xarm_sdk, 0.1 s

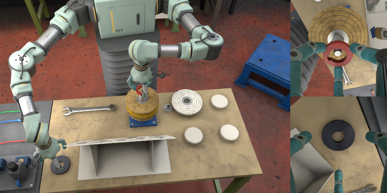R 589 -417 882, 0 0 -100, -92 -38 0, 106, tips 0 -61 147, 53 30 147, -53 30 147. L 399 8 1025, 1 1 -100, 100 8 1, 50, tips 0 31 146, 29 -17 146, -29 -17 146. Base. Camera 1101 -131 1936, -58 13 -80, 21 98 0
right.set_servo_cartesian([589.1, -417.2, 881.9, 180.0, 0.3, -67.5])
right.set_gripper_position(632)
right.move_thumb(0.0, -60.7, 146.7)
right.move_index(52.6, 30.3, 146.8)
right.move_middle(-52.8, 30.4, 146.9)
left.set_servo_cartesian([399.3, 7.8, 1024.5, 179.3, -0.5, 94.6])
left.set_gripper_position(297)
left.move_thumb(0.0, 31.1, 146.2)
left.move_index(28.7, -16.9, 146.0)
left.move_middle(-29.3, -17.2, 145.8)
base.move(0.0, 0.0, 0.0)

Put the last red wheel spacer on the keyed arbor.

right.set_servo_cartesian([589.2, -416.9, 882.0, 180.0, 0.2, -67.5])
right.move_thumb(0.0, -60.5, 146.5)
right.move_index(52.5, 30.6, 146.6)
right.move_middle(-53.2, 30.0, 146.9)
left.set_servo_cartesian([399.9, 8.9, 991.4, 179.3, -0.6, 94.3])
left.set_gripper_position(208)
left.move_thumb(0.0, 16.0, 140.7)
left.move_index(9.3, -5.5, 138.4)
left.move_middle(-9.3, -5.6, 138.2)
